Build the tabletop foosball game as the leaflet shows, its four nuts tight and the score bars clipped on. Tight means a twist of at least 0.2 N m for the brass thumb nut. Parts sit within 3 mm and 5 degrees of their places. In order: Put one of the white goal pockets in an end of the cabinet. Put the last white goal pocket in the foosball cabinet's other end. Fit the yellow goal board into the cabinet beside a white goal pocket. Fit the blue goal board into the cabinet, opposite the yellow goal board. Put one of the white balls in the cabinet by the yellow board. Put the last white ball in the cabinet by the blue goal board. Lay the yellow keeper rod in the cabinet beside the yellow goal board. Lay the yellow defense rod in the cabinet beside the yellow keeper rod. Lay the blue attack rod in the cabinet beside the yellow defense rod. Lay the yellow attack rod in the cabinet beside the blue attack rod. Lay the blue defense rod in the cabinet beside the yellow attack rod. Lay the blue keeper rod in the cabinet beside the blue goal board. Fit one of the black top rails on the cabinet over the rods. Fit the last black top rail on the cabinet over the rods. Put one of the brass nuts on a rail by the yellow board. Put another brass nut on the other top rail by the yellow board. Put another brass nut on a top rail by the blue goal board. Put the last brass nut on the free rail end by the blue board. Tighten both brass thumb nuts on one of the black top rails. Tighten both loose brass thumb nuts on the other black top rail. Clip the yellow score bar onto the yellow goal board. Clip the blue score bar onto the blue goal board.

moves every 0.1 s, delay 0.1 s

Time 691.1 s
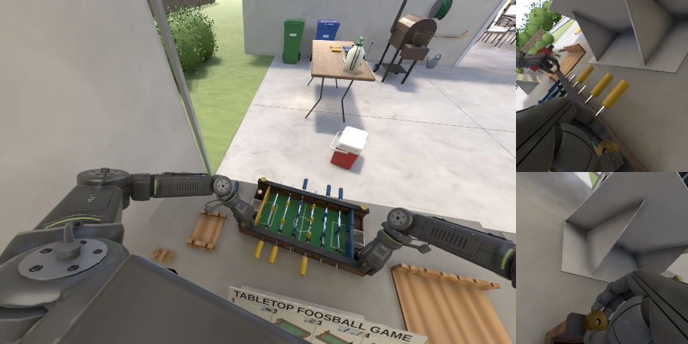C548 R591663287500600500426500432018t512523605i520553605m505554605r492536547l482535543e616571250 L486663326500600500414500551015t518474604i518447605m505447605r492464547l481465542e409585310

R499499499500501500500t500518494i498490497m500494498 Lt487474488i500516495
R500499499500502500500t501527489i497486495m500490496
R499499499500503500500t502529488i497485494m500489496
R499499499500504500500t502530487i498484493m500487495 Li498508497m500513494
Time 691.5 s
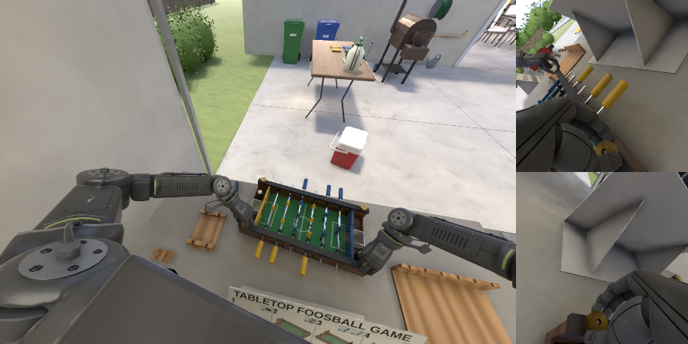C548 R592663287500600500425500433017t512524604i519553605m505554605r492536547l482535543e616571250 L486663326500600500414500551013t517474604i521451605m505446605r492464547l481465542e409585310

R499499499500507500500
R499499499500510500500i499484494
R499499499500514500500
R499499500500517500500
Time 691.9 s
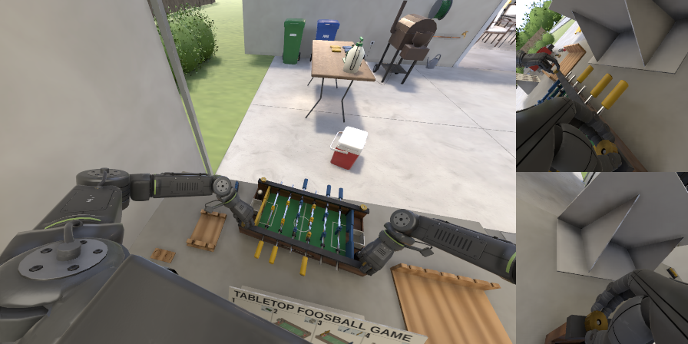C548 R592663287500600500420500440017t511524604i520552604m506554605r492536547l482535543e617571249 L486663326500600500414500551013t517474604i521450605m505445605r492464547l481465542e409585310

R499499500500519500500
R499500500500519500500
R499499500501519500500t506529487
R499499500501520500500e506497488
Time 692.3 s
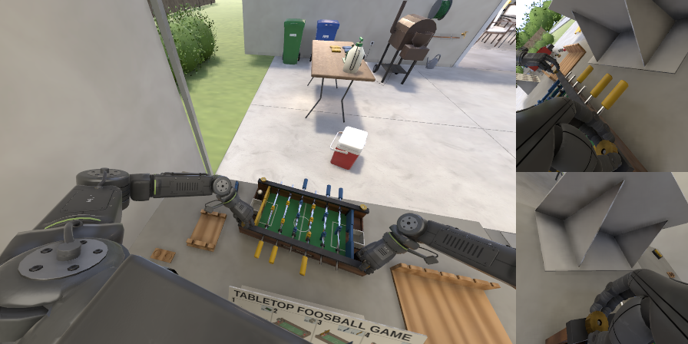C548 R592663287500600499410500457016t508524604i521551604m507555606r492536547l482535543e618572245 L485663326500600500414500551013t516474604i521450605m505445605r492464547l481465542e409585310

R499499501501520500500t509529487m498485494
R499499501500520500500t511529487
R499499501500520500500
R499499500500519500500t513529487m498484493
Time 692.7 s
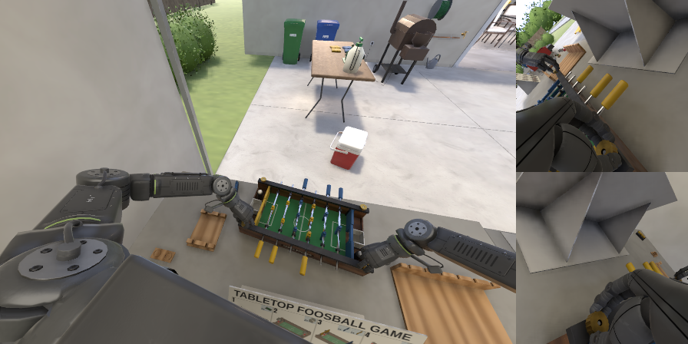C548 R592663288500600499402500478015t506525604i521550604m506556606r492536547l482535543e620571241 L485662326500600500414500551013t516474604i521450605m505445605r492464547l481465542e409585311

R500499500501516500500
R500499500501512500500
R499499500500509500500t514529487i495486494
R499499500500508500500
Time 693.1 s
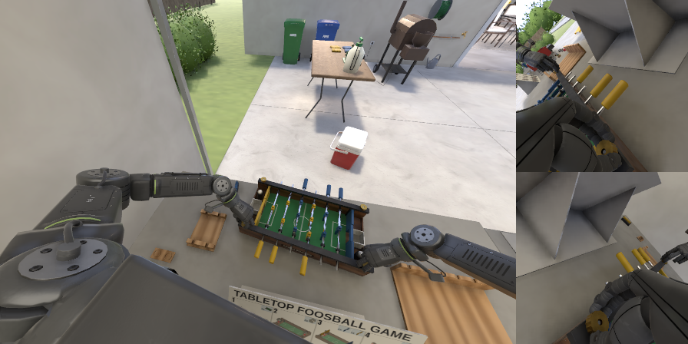C548 R592663287500600500400500494015t507525603i522550604m505555606r492536547l482535543e622571237 L486662326500600500414500551013t516474604i521450605m505445605r492464547l481465542e409585311

R499499500500507500500t516529487m499484493
R499499501501507500500
R499499501500507500500
R499499501500507500500
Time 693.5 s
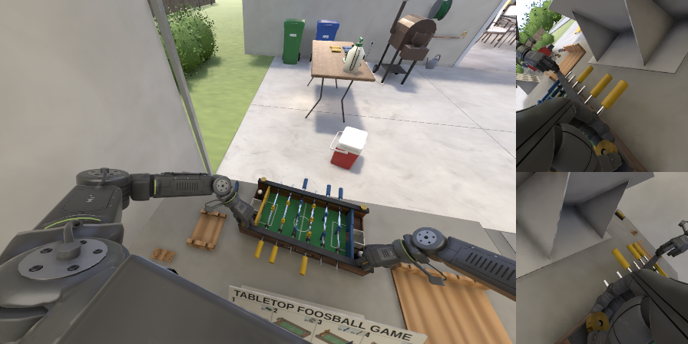C548 R592663287500600500400500502016t509524604i519551605m504555606r492536547l482535543e622571235 L486662326500600500414500551013t516474604i521450605m505445605r492464547l481465542e409585311

R499499501500507500500
R499499501500507500500
R499499501500507500500
R499499501500508500500
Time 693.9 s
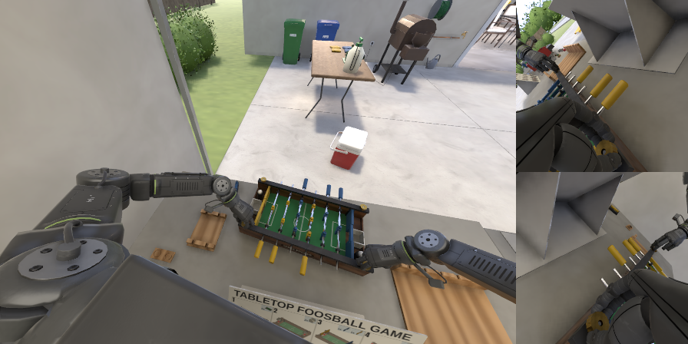C548 R592663287500600499400500509016t510524604i519551605m504555606r492536547l482535543e622570234 L486662326500600500414500551013t516474604i521451605m505445605r492464547l481465542e409585311

R499500500500498500500 L500500500500500500500
Rt514530486
hold
hold
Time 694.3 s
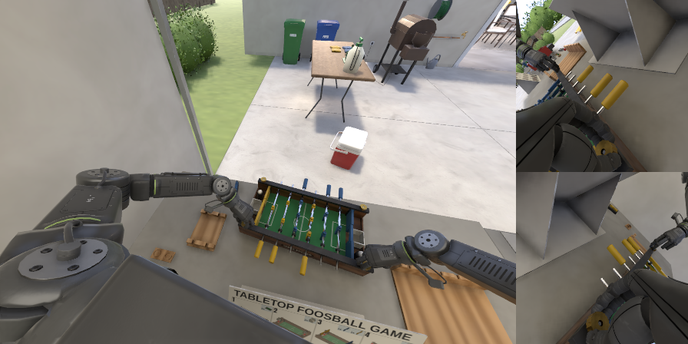C548 R592663287500600499400500508016t511524604i519551605m504555606r492536547l482535543e622571233 L485663326500600500414500551013t516474604i521451605m505445605r492464547l481465542e409585311

hold
L499500499500500500500
hold
hold
L501499502t491476488i499504498m499516493
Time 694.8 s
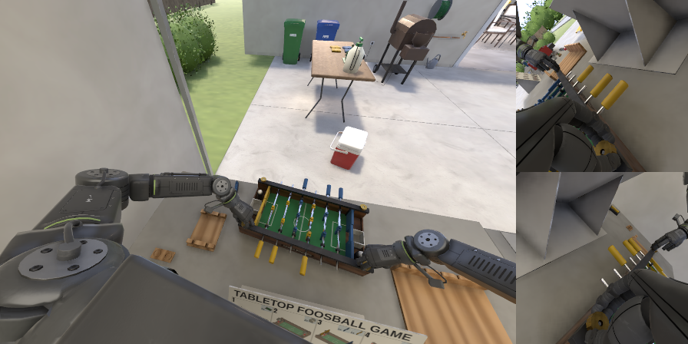C548 R592663287500600499400500507016t512524604i519551605m504555606r492536547l482535543e622571234 L485663325500600499414500550012t514473604i521453604m506444605r492464547l481465542e408585310

hold
hold
R500499500501497500500t507518494i499492497m501491496 L502499502501497500500t495487496i499501500m499510497
R500499500501493499500t501502500i500499500m500499500 L503499503501493500500t499499500i500501500m500501500
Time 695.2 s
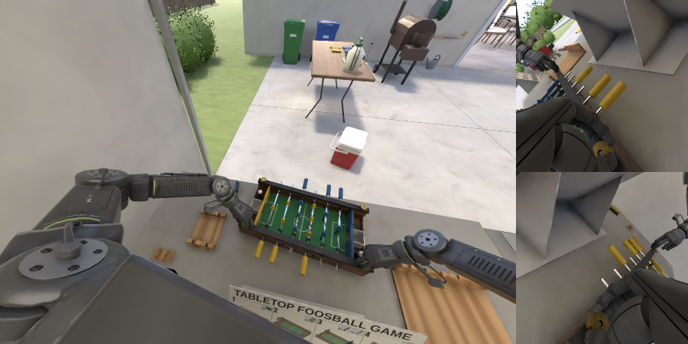C548 R592663287500600499400500507017t512524604i519551605m504555606r492536547l482535543e623571234 L485663326500600499414500550011t512472603i520453604m506444605r492464547l481465542e408585311

R499499499501489499500t500499500i500501500m500501500 L502498502501489499500t500501500i500499500m500499500
R499498499501487500500t500499500i499502500m499501500 L502498502500487499500t499501500i500499500
R500497499500486500500t501499500i499502500m500502500 L501497502500486499500t498501500i500498500m500499500
R500495499500486500500t501498500i500503500m500502500 L501495501500486500500t498502500i500498500m500498500
